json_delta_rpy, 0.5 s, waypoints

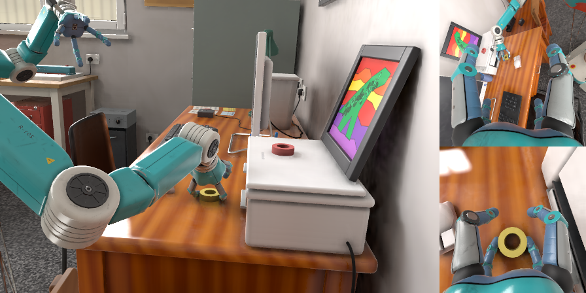R 571 -329 32, 56 44 -70, 4 -86 -51, 66, tips 0 -39 123, 39 0 123, 0 40 123, -41 0 123. L 420 91 360, -1 -83 -55, -100 3 -2, 126, tips 0 73 123, 73 0 123, 0 -73 123, -73 0 123. Camera 5 -1009 384, 63 73 -28, 76 -64 4

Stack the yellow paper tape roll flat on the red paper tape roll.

{"right": {"position": {"x": -5.7, "y": 5.7, "z": 41.3}, "rotation": {"roll": 0.0, "pitch": 0.2, "yaw": 0.0}, "grip": 0.41, "thumb": {"thumb_x": 0.0, "thumb_y": 0.5, "thumb_z": 0.0}, "index": {"index_x": -0.6, "index_y": 0.0, "index_z": 0.0}, "middle": {"middle_x": 0.0, "middle_y": -2.5, "middle_z": 0.0}, "ring": {"ring_x": 4.5, "ring_y": 0.0, "ring_z": 0.1}}, "left": {"position": {"x": 0.3, "y": -0.2, "z": 0.1}}}
